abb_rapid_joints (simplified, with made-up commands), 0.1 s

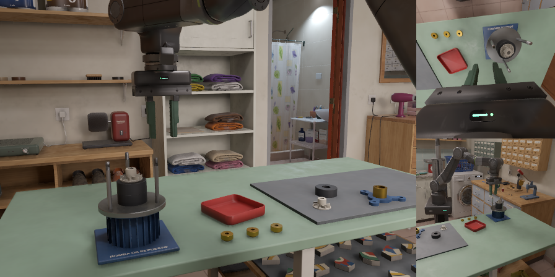R joints -49 48 40 0 92 29, 537 449 222, 0 0 -100, -35 94 0, 32. Torso joints 430. Camera -165 350 318, 99 1 -16, 1 -100 -1
MoveAbsJ [-49.0,48.2,39.7,-0.2,91.8,28.7], v10, fine, tool0;
g_MoveTo 32.3;
Set_torso [430.0];

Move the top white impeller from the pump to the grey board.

MoveAbsJ [-52.7,50.6,36.0,0.0,93.1,32.3], v300, fine, tool0;
g_MoveTo 31.8;
